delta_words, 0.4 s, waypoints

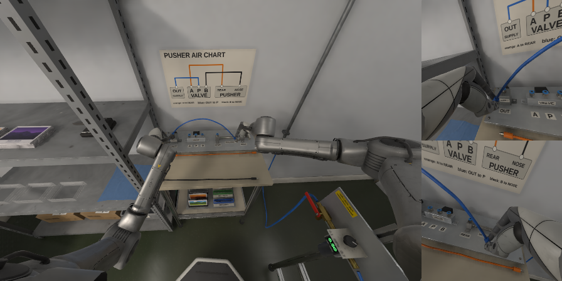R 144 536 569, -34 94 8, 9 -5 99, 0, tips 17 39 134, 17 61 135, 7 49 68, -11 47 61. L -239 536 558, 21 87 45, 52 29 -80, 0, tips 17 -39 134, 17 -61 136, 7 -48 67, -11 -47 60. Base. Head 3 44. Camera 672, 0 70 72, 100 0 0

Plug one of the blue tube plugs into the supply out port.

R left 73 up 8 away 29 tipaway 1 cw 1 tipleft 14 open 1t503524491i504477490m500500500r500500500 L left 3 up 9 away 26 tipaway 4 ccw 9 tipright 14t504484495i503515494m500500501r500500500 B500500500
